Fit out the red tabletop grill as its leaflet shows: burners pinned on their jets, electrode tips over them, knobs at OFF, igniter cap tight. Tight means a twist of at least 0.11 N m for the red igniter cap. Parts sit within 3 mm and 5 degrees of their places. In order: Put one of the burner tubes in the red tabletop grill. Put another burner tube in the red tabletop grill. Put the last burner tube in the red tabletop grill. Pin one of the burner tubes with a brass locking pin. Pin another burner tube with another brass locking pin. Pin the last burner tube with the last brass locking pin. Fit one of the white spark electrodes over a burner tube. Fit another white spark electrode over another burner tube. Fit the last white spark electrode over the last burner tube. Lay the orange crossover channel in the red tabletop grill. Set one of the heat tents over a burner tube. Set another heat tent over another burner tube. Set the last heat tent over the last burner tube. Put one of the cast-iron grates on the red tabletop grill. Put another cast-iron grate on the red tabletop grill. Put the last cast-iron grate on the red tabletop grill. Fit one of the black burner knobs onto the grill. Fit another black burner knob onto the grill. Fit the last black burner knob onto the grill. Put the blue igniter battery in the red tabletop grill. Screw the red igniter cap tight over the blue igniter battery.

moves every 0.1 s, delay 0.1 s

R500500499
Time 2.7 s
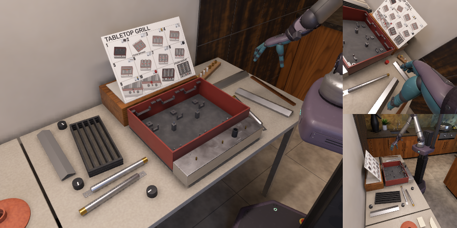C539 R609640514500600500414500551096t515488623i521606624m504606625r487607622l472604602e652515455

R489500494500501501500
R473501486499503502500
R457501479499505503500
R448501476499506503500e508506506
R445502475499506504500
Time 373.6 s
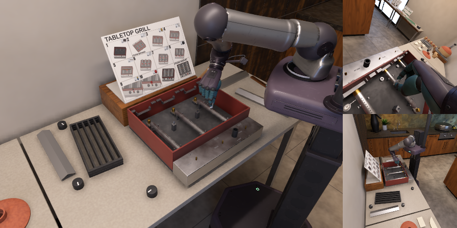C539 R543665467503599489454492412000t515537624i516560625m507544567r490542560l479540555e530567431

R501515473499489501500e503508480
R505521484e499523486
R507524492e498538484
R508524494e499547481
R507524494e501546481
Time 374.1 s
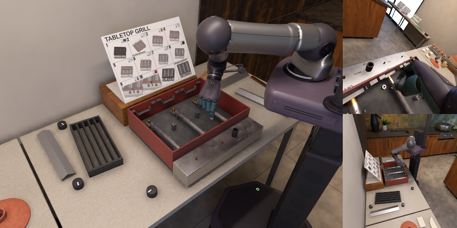C539 R544673460503599488462491408000t515537624i516560625m507544567r490542560l479540555e530576423

R507523494e501539485
R505522495
R504519497e502524494
R503514499e502519496
R503510499
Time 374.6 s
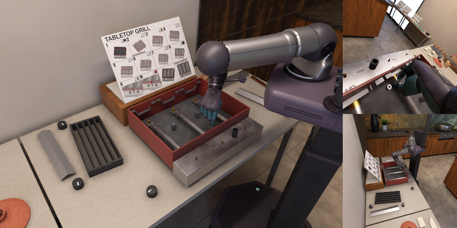C539 R545681458503599488462490408000t515537624i516560625m507544567r490542560l479540555e530589419

hold
R502504500
hold
hold
R501499500
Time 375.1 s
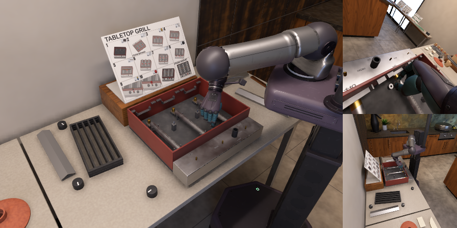C539 R545683458503599488462490408000t515537624i516560625m507544567r490542560l479540555e531591419

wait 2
R501502500
R501505501
R501507501e500507501
R501508501e500508500
R501507500e501508499
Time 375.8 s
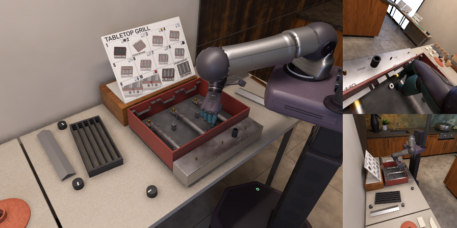C539 R545685458503599488462490408000t515537624i516560625m507544567r490542560l479540555e531592419

R501505500e501506500
R502503500
R502502500
hold
hold
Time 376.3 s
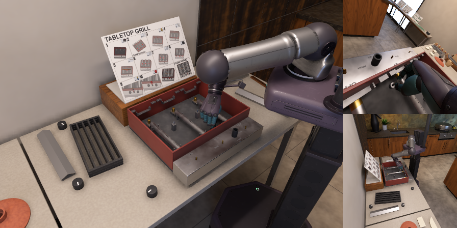C539 R545687457503599488462490408000t515537624i516560625m507544567r490542560l479540555e531594419

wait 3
R502500501
hold
hold
R501499501
hold
hold
R501500500
R502501500
R502502500e501505499
R502503500e501506498
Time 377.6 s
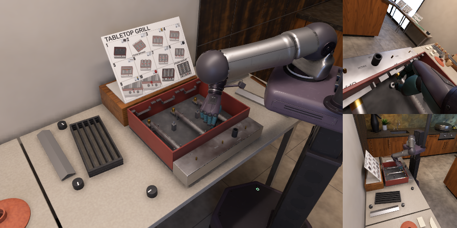C539 R545687458503599488462490408000t515537624i516560625m507544567r490542560l479540555e531594419

Re501505499
R501501501
hold
hold
hold
hold
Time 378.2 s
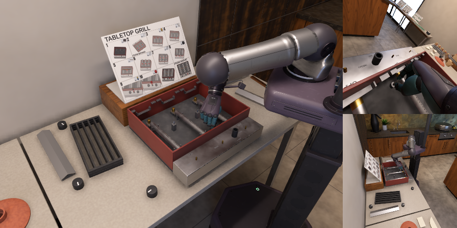C539 R546688458503599488462490408000t515537624i516560625m507544567r490542560l479540555e531595419

hold
R501500500
R502501500
R502502499
R502503500
hold
R501502500
R501501500
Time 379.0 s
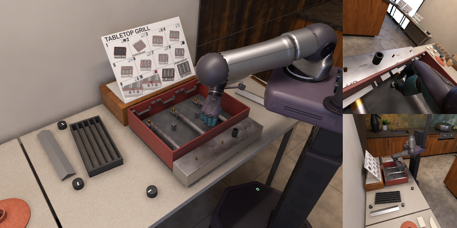C539 R546689458503599488462490408000t515537624i516560625m507544567r490542560l479540555e531596419

R501501500
hold
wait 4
R502501501t501507498i501491497m500500499l500500499e501504499
Rt501508498m500500498r499501498l500501498e501505499
R502502501i501491497m500500497
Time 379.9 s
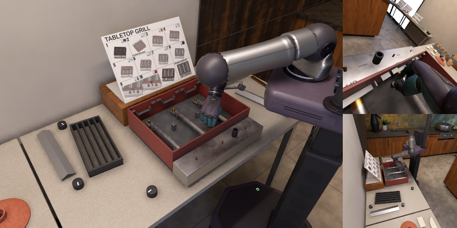C539 R546689458503599488462490408000t515537624i516560625m507544567r490542560l479540555e531596419

Rr500501497l500501498
R501501500m500501498r500501498l500501498
R501501500
hold
hold
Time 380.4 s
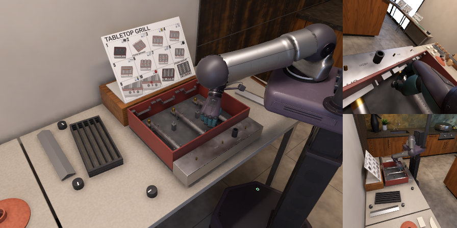C539 R546690458503599488462490408000t515537625i516559625m507545564r490543556l478542551e531597419

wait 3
R501501500t502513496i502487496
Rt503517494i503484494
R501502500i503483494m500500499
R501502501t502517494
R501503500
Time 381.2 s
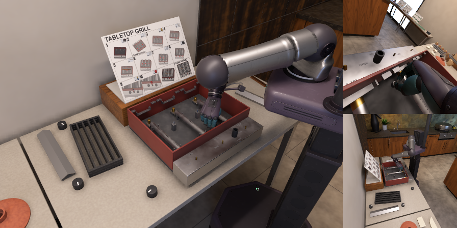C539 R546691458503599488462490408000t516537624i516559625m507545563r490543556l478542551e531598419

R501503500
R502503500
hold
R501503500
hold
hold
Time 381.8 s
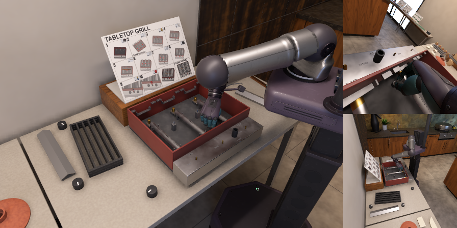C539 R546691458503599488462490408000t515538624i516559625m507545563r490543556l478542551e531598419

hold
hold
R502504500t502518493i503481492
R502505500t502519493
hold
Rt503519493
R501505500
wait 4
R501503500
R501502500
R501500500
R501499500
R501498500
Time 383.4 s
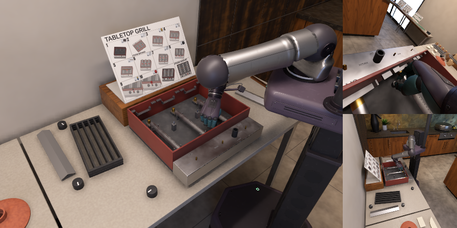C539 R546691457503599488462490408000t515538624i516559625m507545563r490543556l478542551e531597419

R501498500
hold
R501498500
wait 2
R501498500t502517494i503484494r500500499
R501497500t502515495i502486495
R502497500t502513495i502487495e501501498
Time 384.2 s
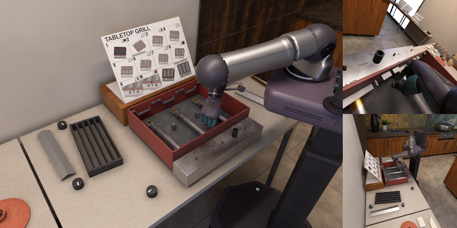C539 R546691457503599489462491408000t515537624i516559625m507545563r490543556l478542551e531597419

R502497500t502512496i502488496e501501498
Re501501498
R501498500t501511496i502489496
Rt501511497
Ri501489497
